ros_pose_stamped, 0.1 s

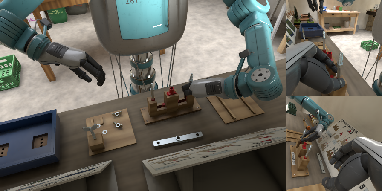R 418 -216 207, -1 37 -93, 62 73 29, 34, tips 15 23 124, 21 71 125, 4 71 125. L 429 76 97, -70 -6 -71, -1 100 -7, 8, tips 16 -31 124, 15 -63 125, 7 -44 68. Base. Camera 856 -161 565, -68 12 -72, 24 97 -6
right_pose: {position: {x: 0.4183, y: -0.2160, z: 0.2072}, orientation: {x: -0.322, y: -0.927, z: -0.178, w: 0.067}}
right_gripper: {position: 0.0336}
right_thumb: {thumb_x: 0.0148, thumb_y: 0.0227, thumb_z: 0.1243}
right_index: {index_x: 0.0211, index_y: 0.0714, index_z: 0.1255}
right_middle: {middle_x: 0.0044, middle_y: 0.0712, middle_z: 0.1253}
left_pose: {position: {x: 0.4285, y: 0.0758, z: 0.0969}, orientation: {x: -0.009, y: -0.924, z: 0.036, w: 0.380}}
left_gripper: {position: 0.0079}
left_thumb: {thumb_x: 0.0156, thumb_y: -0.0307, thumb_z: 0.1241}
left_index: {index_x: 0.0153, index_y: -0.0632, index_z: 0.1251}
left_middle: {middle_x: 0.0068, middle_y: -0.0438, middle_z: 0.0684}
base: {forward: 0.0000, left: 0.0000, turn_left: 0.000}

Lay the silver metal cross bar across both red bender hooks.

right_pose: {position: {x: 0.4240, y: -0.2077, z: 0.2000}, orientation: {x: -0.349, y: -0.920, z: -0.166, w: 0.070}}
right_gripper: {position: 0.0335}
right_thumb: {thumb_x: 0.0150, thumb_y: 0.0225, thumb_z: 0.1243}
right_index: {index_x: 0.0210, index_y: 0.0710, index_z: 0.1255}
right_middle: {middle_x: 0.0044, middle_y: 0.0713, middle_z: 0.1252}
left_pose: {position: {x: 0.4298, y: 0.0765, z: 0.0989}, orientation: {x: -0.009, y: -0.924, z: 0.036, w: 0.380}}
left_gripper: {position: 0.0105}
left_thumb: {thumb_x: 0.0156, thumb_y: -0.0287, thumb_z: 0.1242}
left_index: {index_x: 0.0153, index_y: -0.0651, index_z: 0.1250}
left_middle: {middle_x: 0.0058, middle_y: -0.0439, middle_z: 0.0712}
